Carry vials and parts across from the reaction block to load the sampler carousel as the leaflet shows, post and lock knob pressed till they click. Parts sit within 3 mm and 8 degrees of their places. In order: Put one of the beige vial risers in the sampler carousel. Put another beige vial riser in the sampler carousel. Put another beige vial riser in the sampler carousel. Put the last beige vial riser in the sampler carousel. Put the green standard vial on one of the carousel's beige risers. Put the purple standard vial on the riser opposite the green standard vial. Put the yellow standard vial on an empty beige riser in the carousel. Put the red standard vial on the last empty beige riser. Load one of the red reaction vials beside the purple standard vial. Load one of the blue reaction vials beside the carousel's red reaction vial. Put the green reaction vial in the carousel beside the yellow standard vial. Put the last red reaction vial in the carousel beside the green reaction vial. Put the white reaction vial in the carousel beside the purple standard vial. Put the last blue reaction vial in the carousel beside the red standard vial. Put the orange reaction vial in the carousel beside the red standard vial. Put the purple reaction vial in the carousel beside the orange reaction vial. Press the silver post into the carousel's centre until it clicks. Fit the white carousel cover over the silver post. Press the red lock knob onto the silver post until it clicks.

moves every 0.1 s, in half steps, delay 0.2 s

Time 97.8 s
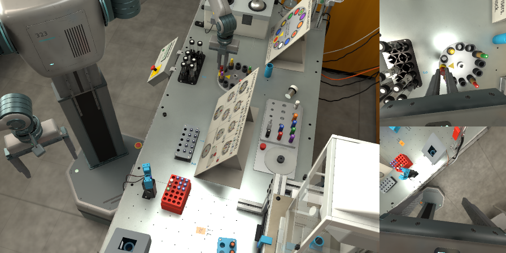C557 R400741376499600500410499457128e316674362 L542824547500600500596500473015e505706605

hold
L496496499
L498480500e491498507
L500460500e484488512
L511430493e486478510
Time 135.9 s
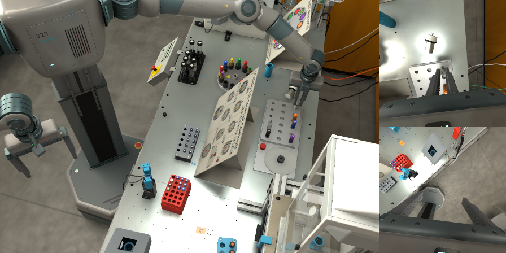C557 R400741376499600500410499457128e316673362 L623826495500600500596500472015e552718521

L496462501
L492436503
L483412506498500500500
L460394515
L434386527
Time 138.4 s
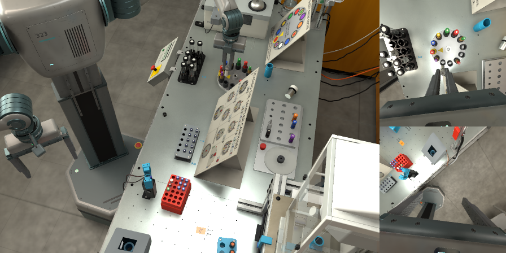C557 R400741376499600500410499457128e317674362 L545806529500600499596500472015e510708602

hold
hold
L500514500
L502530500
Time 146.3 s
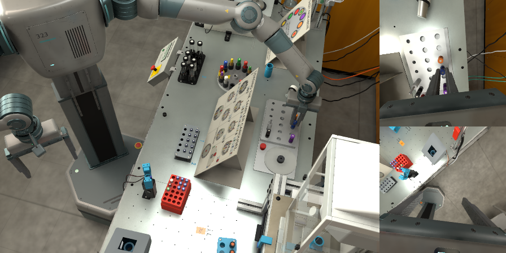C557 R401741376499600500410499457128e316674362 L615825468500600499596500472015e552717510

L490388513500504500500
L484376526500512500500
L469380550500524500500
L454390574500538500500
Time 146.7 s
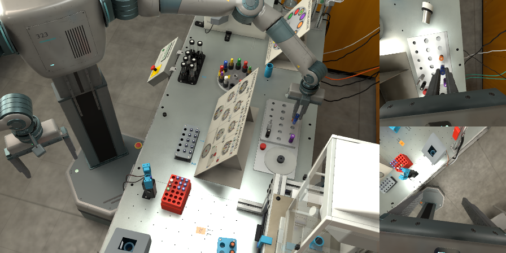C557 R400741376499600500410499457128e316673362 L615812469500600499596499471015e553710517

L441412593500546500500
L434432600500552500500
L431452604502554500500
L428464601502554502500
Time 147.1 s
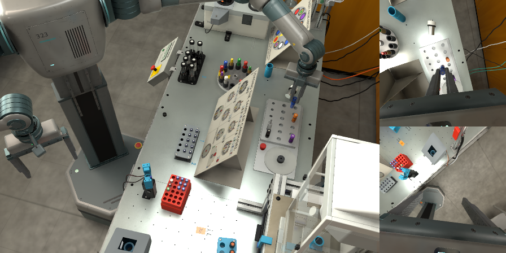C557 R400741376499600500410499457128e316674362 L609796479501600499589499454015e552702536

L426474599502554502500
L424480597502554502500e447524610
L422486596500554500500
L421488594500556500500
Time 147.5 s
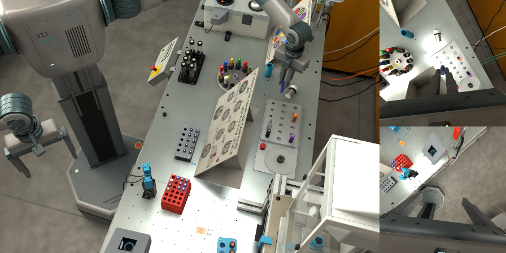C557 R400741377499600500410499457128e316674362 L600791493501600499574499433015e545703557

L415494591500556500500
L411498587502554500500e433528592
L407504578502554502500
L404510570502554502500
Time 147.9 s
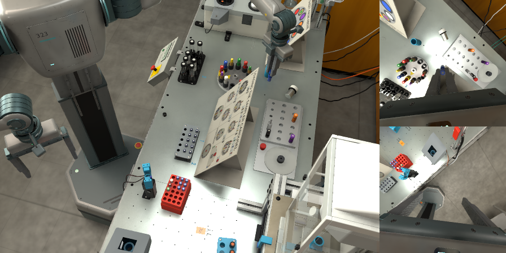C557 R400741377499600500410499457128e316674362 L588789507501600499552499414015e536708575

L399518561500554502500
L394526552500554500500e435514566
L391540542500552500500e440514556
L394554534500550500500e447510547
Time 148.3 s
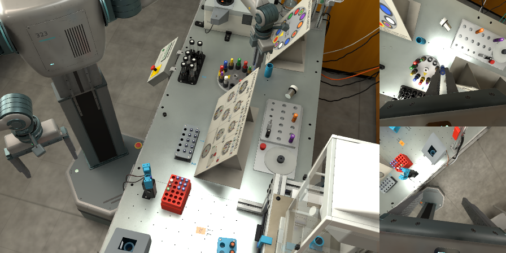C557 R400741376499600500410499457128e316673362 L573791520500600499522499402015e525711588

L410564524500542502500e461510533
L429566517500532502500
L454554510500520500500
L473540506500512500500
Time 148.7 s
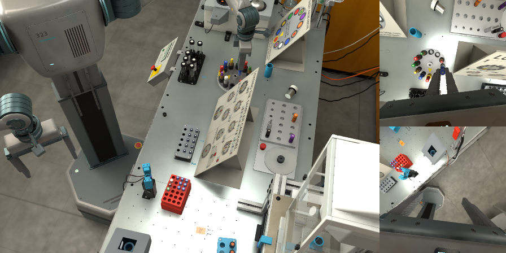C557 R400741377499600500410499457128e316674362 L558799525500600500496500400015e516713597

L487522504
L494510503
hold
hold
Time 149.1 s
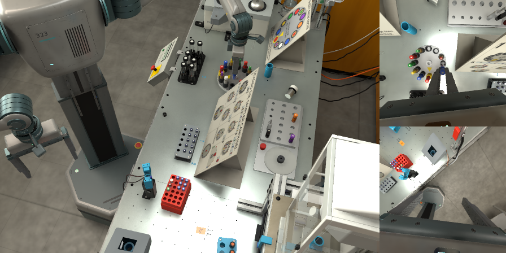C557 R401741376499600500410499457128e316674362 L553806526500600499489500401015e515713598

hold
hold
hold
L498498500
hold
L498500500
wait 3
L496512499
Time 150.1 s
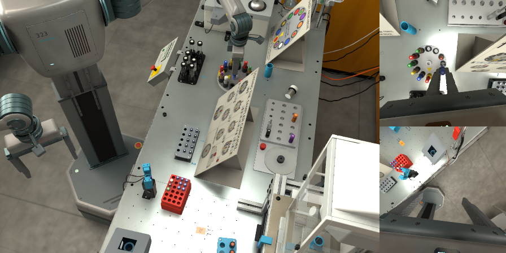C557 R400741376499600500410499457128e316674362 L554807526500600499489500401015e515713598

L496526499
L496542501e512512487
L496548501
L494544501
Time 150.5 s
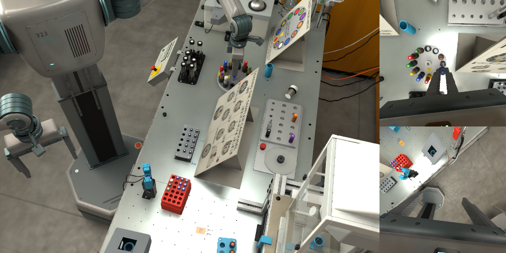C557 R400741376499600500410499457128e316674362 L553809526500600500489500401015e515713597

L496536501
L496530501
L495528503
L496534501
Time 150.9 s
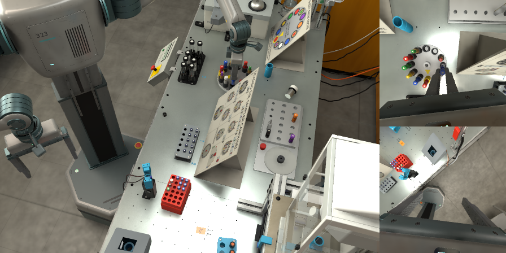C557 R401741376499600500410499457128e316674362 L553816526500600500489500401015e517715596

L497538504e512508487
L500536502e512510487
L500526500
hold
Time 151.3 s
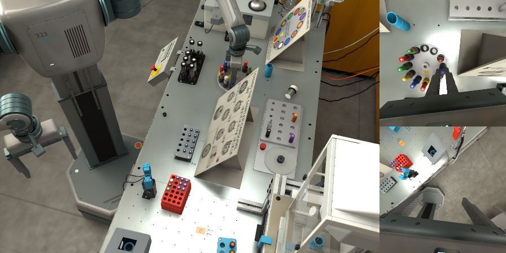C557 R400741376499600500410499457128e316674362 L553822526500600499489499401015e518715594

hold
hold
hold
hold
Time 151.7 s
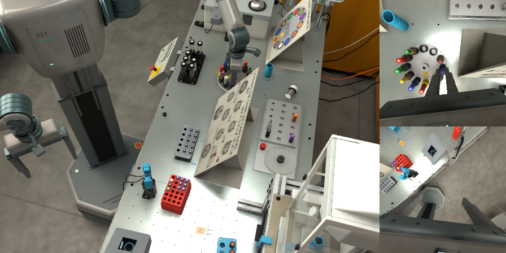C557 R400741376499600500410499457128e316673362 L553824525500600499489499401015e519716593

L498502502500500500515
L498502502500500500514
hold
hold
L496486501
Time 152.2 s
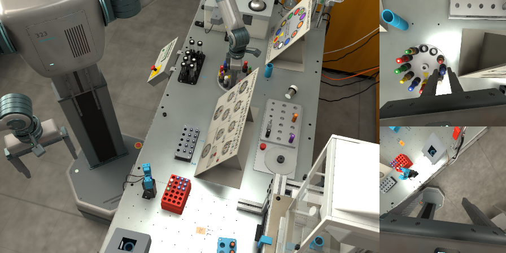C557 R400741376499600500410499457128e317674362 L553824526500600499489499401030e520716593

L496468501
L502440500500496500500
L514410498500490500500e483490518
L537392495500478500500e490492511
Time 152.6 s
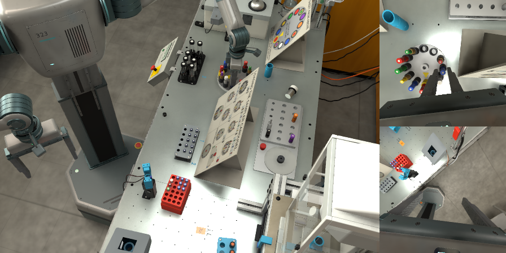C557 R400741376499600500410499457128e316674362 L553823526500600499489499401029e519716593

L564390491500466500500e507496495
L585404481500456500500e530494474
L599424473500450500500e546492458
L602444463500448500500e560490442
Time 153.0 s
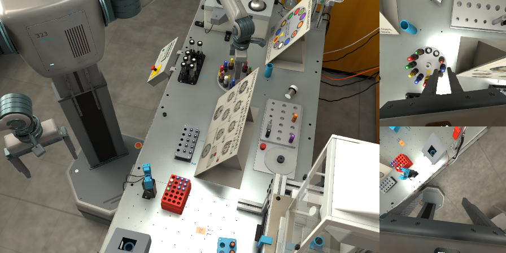C557 R400741377499600500410499457128e316674362 L558809525500600499498499400029e517714595

L599460455500446500500e566488432
L596472446500446500500e571482423
L591484440500446500500e572480415
L590494435500446498500
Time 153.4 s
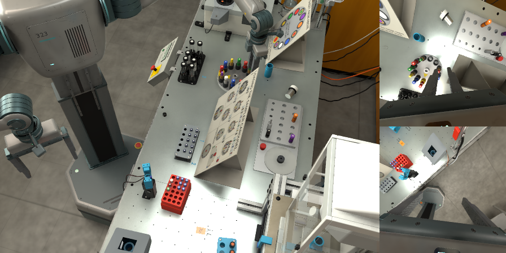C557 R401741376499600500410499457128e316674362 L573799520500600499524499403029e525713588

L586500431500446498500
L584504429500446498500
L583508424500446498500
L579512424500446498500
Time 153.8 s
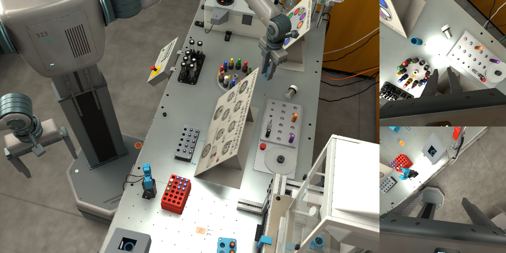C557 R400741376499600500410499457128e316673362 L586798512499600499548500412029e535710575

L575518421500446498500
L572524419500448498500
L568530416500448498500
L566542414498448498500e538508356
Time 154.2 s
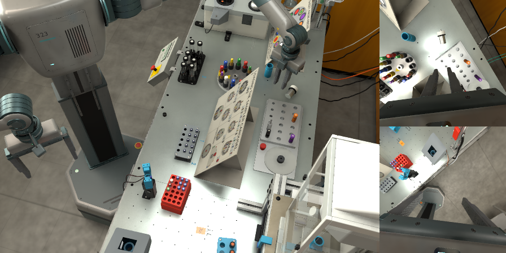C557 R400741376499600500410499457128e316673362 L600800498499600500574500432029e545704558

L564556414498448498500e530528353
L555566425498454498500e523542358
L542572441500462498500
L528564459500474498500
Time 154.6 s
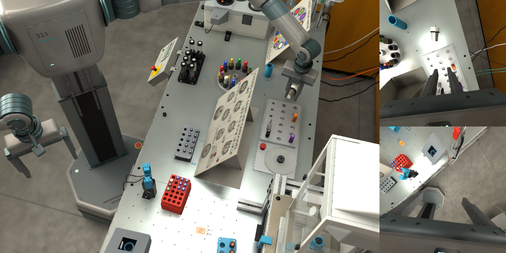C557 R400741376499600500410499457128e316674362 L611806485499600500589500455029e552704536

L515550478
L505530491
L500514498498498498500
L498504500
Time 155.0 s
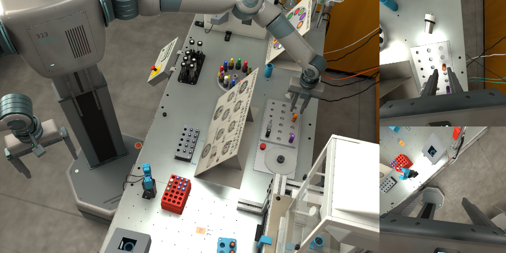C557 R401741376499600500410499457128e316673362 L617817477499600500596501471029e553710520

hold
hold
hold
hold
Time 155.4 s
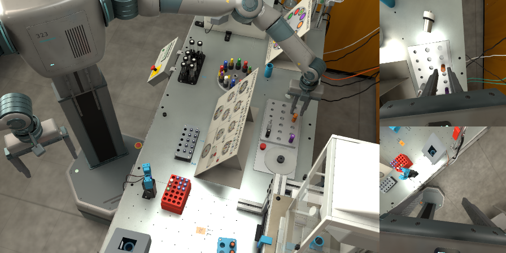C557 R400741377499600500410499457128e316673362 L617819477500600499596500472029e553712519

hold
hold
L494494501
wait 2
L496496501
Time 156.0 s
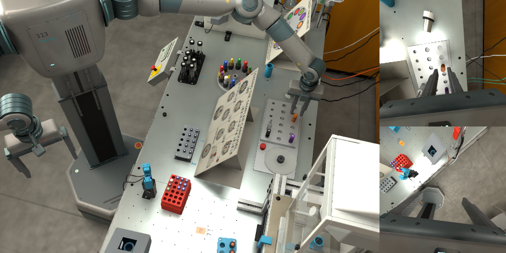C557 R400741376499600500410499457128e316673362 L617819477500600499596500472029e553712519

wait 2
L497506504
L499518504
L500528502
L500530500
L498526498
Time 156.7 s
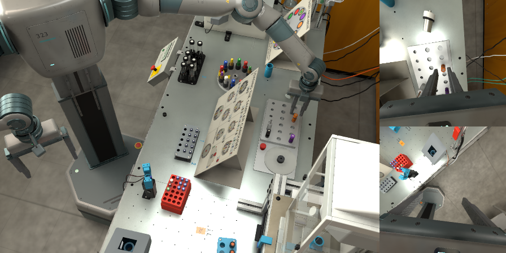C557 R400741376499600500410499457128e316673362 L617820477500600499596500472029e553712518

L498520500
L498512500
hold
hold
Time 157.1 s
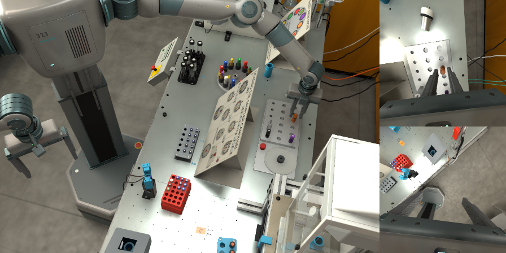C557 R401741376499600500410499457128e316673362 L618825477500600499596500472029e553716515

L496496501500500500471
L496496501
hold
hold
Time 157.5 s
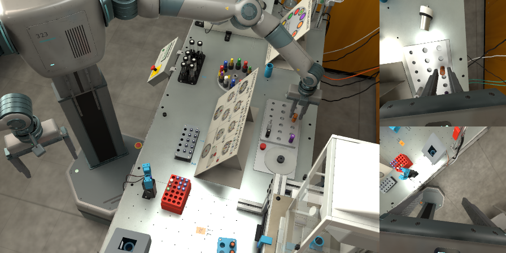C557 R400741376499600500410499457128e316673362 L618826477500600499596500472020e553717515

L496494501
L498482502
L497464504
L497438506
L492414511
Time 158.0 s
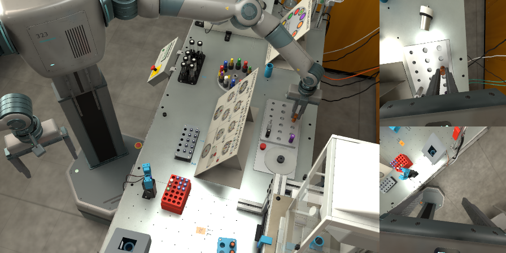C557 R400741376499600500410499457128e316673362 L618825477500600499596500472015e553717515

L476394527
L458384545500502500500
L436394568500504500500
L418414586
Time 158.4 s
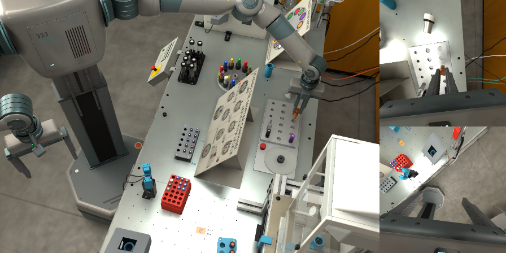C557 R401741376499600500410499457128e316673362 L617815478500600499596500472015e553710522

L404444598500504502500
L393468603500506502500
L389482606
L388488610500506502500e428524646
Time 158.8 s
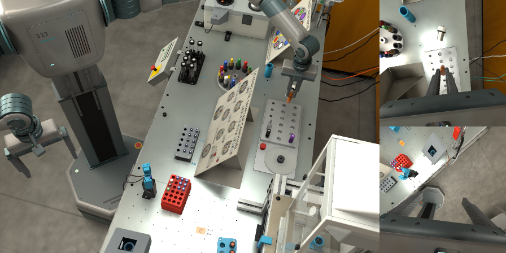C557 R400741377499600500410499457128e316673362 L607801489501600499596499470015e549703546

L388494614500506502500e421532639
L390502614500506502500e416530630
L390512614e413526617
L396520609502504502500e415520604
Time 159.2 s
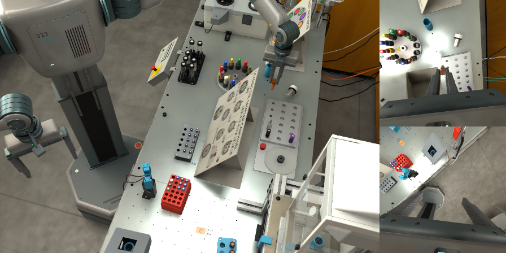C557 R400741376499600500410499457128e316674362 L591799506501600499595499467015e539706570

L410526595502504502500e424518585
L429530575e441512561
L453530548
L474526527500502500500
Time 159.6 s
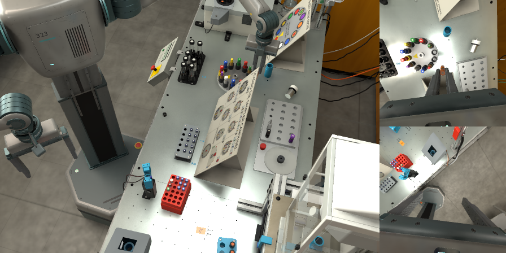C557 R400741377499600500410499457128e316674362 L576801523500600499594499465015e525710588

L486518512
hold
L495502503
hold
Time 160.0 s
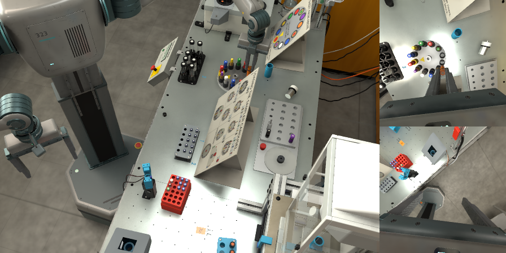C557 R400741376499600500410499457128e316674362 L570806528500600499593500464015e521711593

hold
hold
hold
hold
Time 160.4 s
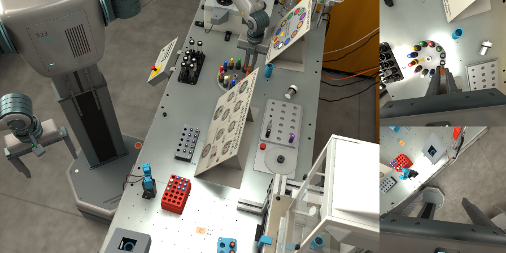C557 R400741377499600500410499457128e316673362 L570807529500600499593500464015e520711593

L498498500
L500500500
hold
hold
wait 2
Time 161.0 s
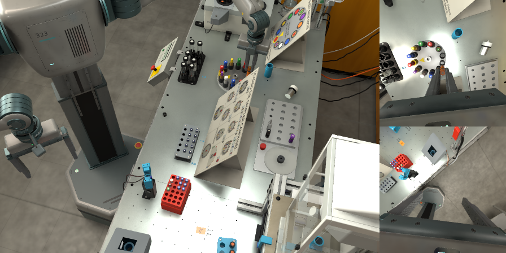C557 R400741376499600500410499457128e316673362 L570807529500600499593500464015e521711593

L496510501
L496524501
L495540503
L497546506
L497542506e512506487
